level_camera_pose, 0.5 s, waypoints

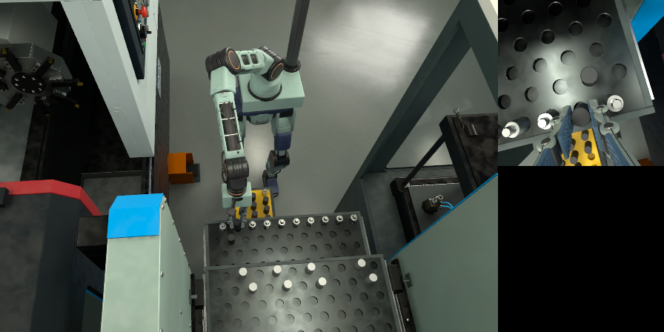R 12 1392 509, 2 97 -26, -100 0 -8, 24. Base. Camera 1723, 3 88 47, 100 -4 0
R503848377502597474400500492024 B500500500

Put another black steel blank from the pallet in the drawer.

R504848377502597474400500492014
